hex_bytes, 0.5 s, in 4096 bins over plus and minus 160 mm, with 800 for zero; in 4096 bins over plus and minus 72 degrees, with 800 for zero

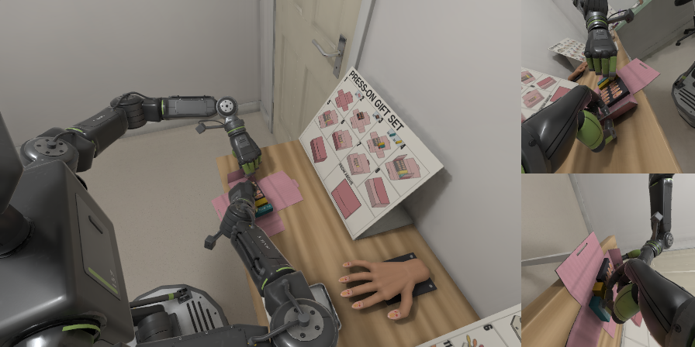R -34 729 486, 46 81 36, -50 -10 86, 0, tips 17 41 104, 20 51 105, 7 45 63, -10 43 56, -22 42 51. L -57 739 600, 12 97 -22, -44 25 86, 0, tips 18 -35 105, 20 -49 106, 6 -44 69, -10 -40 61, -20 -39 55. Base. Camera 1548, -1 77 64, 100 2 0

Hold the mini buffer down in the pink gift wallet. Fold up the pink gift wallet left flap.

800800800800800800FFF80080080080080080080080080080080080080080080080780D83277480A804FFF7F47EA7F07FF8227E38027FC7BA8047ED7CA7F77F27E6800800800
